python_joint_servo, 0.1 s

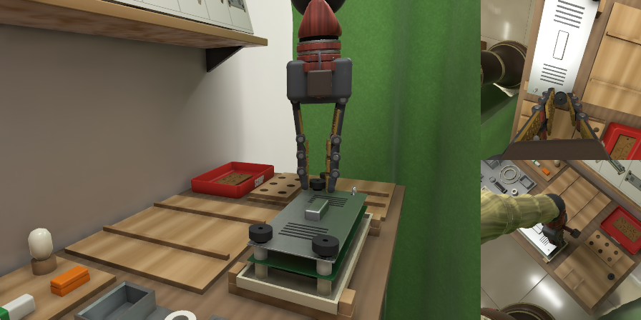R joints 28 15 37 94 0 34 -98, 496 -248 905, -1 0 -100, 94 -35 -1, 25. Torso joints 255. Camera 705 249 1056, -16 -96 -22, -98 18 -3
arm.servo_j([0.490, 0.264, 0.653, 1.633, -0.003, 0.598, -1.705])
arm.gripper.move(0.025)
torso.move(0.255)

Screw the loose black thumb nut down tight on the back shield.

arm.servo_j([0.491, 0.261, 0.656, 1.635, 0.001, 0.590, -1.159])
arm.gripper.move(0.023)
